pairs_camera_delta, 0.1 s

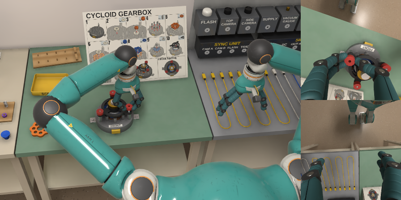R 299 27 1205, -4 69 72, -99 7 -12, 126, tips 0 -75 146, 12 74 147, -12 74 147. L -79 22 1335, -1 68 73, -92 27 -27, 16, tips 0 17 145, 12 -16 146, -12 -17 146. Base. Camera 1081, 4 -69 -72

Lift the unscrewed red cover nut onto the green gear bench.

R: position x=+0 y=+0 z=+0 | L: position x=+6 y=-10 z=-7 rotation rx=-0.5 ry=+8.7 rz=+9.1 grip=-15 thumb thumb_x=+0 thumb_y=-15 thumb_z=-6 index index_x=+0 index_y=+11 index_z=-4 middle middle_x=+0 middle_y=+11 middle_z=-4
